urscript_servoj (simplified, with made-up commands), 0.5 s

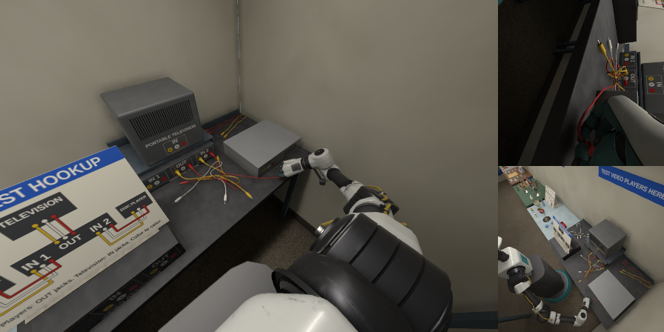R joints -1 55 47 -59 62 25, 405 -562 11, 61 -17 -77, 24 97 -3, 0, tips 16 38 106, 19 53 108, 7 45 63, -10 43 55, -22 42 50. Torso joints 368. Base. Head -38 45. Camera 66 -57 670, 54 -43 -73, -62 -79 1
servoj([-0.0134, 0.9640, 0.8188, -1.0269, 1.0825, 0.4334])
rq_move(255)
set_thumb([0.016, 0.038, 0.106])
set_index([0.019, 0.053, 0.108])
set_middle([0.007, 0.045, 0.063])
set_ring([-0.010, 0.043, 0.055])
set_little([-0.022, 0.042, 0.050])
set_torso([0.368])
set_base([0.000, 0.000, 0.0000])
set_head([-0.6668, 0.7897])

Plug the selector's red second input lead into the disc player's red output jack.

servoj([0.2320, 0.9044, 0.5365, -1.2362, 1.3863, 0.2537])
rq_move(254)
set_thumb([0.018, 0.044, 0.103])
set_index([0.020, 0.047, 0.105])
set_ring([-0.011, 0.043, 0.055])
set_base([0.000, 0.000, -0.0001])
